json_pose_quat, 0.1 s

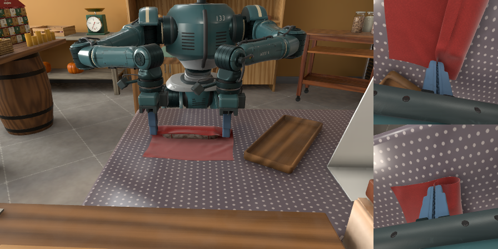R 509 -200 38, 0 0 -100, -99 17 0, 2. L 545 5 36, 0 0 -100, -99 17 0, 2. Base. Camera 1249 -162 386, -91 7 -41, 8 100 -1
{"right": {"position": [0.509, -0.200, 0.038], "rotation": [0.000, -0.645, 0.764, 0.000], "gripper": 0.002}, "left": {"position": [0.545, 0.005, 0.036], "rotation": [0.001, 0.645, -0.764, -0.001], "gripper": 0.002}, "base": [0.000, 0.000, 0.000]}

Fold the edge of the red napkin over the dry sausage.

{"right": {"position": [0.509, -0.200, 0.037]}, "left": {"gripper": 0.001}}
